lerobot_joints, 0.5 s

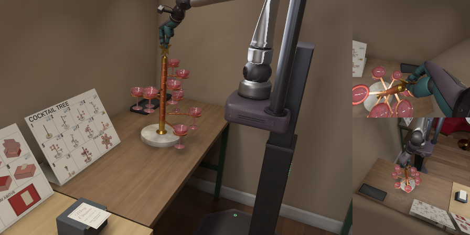R joints 58 1 68 104 -31 50 54, 505 9 492, 0 1 -100, 86 -50 0, 0, tips 16 39 124, 23 51 126, 6 53 125, -10 43 56, -22 42 51. Torso joints 782. Base. Camera -152 1326 775, 37 -84 -41, -90 -42 6
{"j1.pos": 58.1, "j2.pos": 1.4, "j3.pos": 67.5, "j4.pos": 103.8, "j5.pos": -31.2, "j6.pos": 49.7, "j7.pos": 54.4, "grip.pos": 0, "thumb_x.pos": 15.6, "thumb_y.pos": 39.1, "thumb_z.pos": 123.9, "index_x.pos": 23.4, "index_y.pos": 51.1, "index_z.pos": 125.8, "middle_x.pos": 5.6, "middle_y.pos": 53.1, "middle_z.pos": 124.8, "ring_x.pos": -10.0, "ring_y.pos": 42.6, "ring_z.pos": 55.7, "little_x.pos": -21.7, "little_y.pos": 41.6, "little_z.pos": 51.1, "t1.pos": 781.8, "forward.pos": 0.0, "left.pos": 0.0, "turn_left.pos": 0.0}

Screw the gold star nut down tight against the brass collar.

{"j1.pos": 54.9, "j2.pos": 7.0, "j3.pos": 71.0, "j4.pos": 101.9, "j5.pos": -42.7, "j6.pos": 59.9, "j7.pos": 72.6, "grip.pos": 0, "thumb_x.pos": 22.7, "thumb_y.pos": 70.5, "thumb_z.pos": 108.0, "index_x.pos": 20.7, "index_y.pos": 39.5, "index_z.pos": 121.2, "middle_x.pos": 4.9, "middle_y.pos": 37.3, "middle_z.pos": 115.9, "ring_x.pos": -10.5, "ring_y.pos": 42.2, "ring_z.pos": 56.0, "little_x.pos": -21.0, "little_y.pos": 40.7, "little_z.pos": 52.0, "t1.pos": 782.2, "forward.pos": 0.0, "left.pos": 0.1, "turn_left.pos": 0.0}
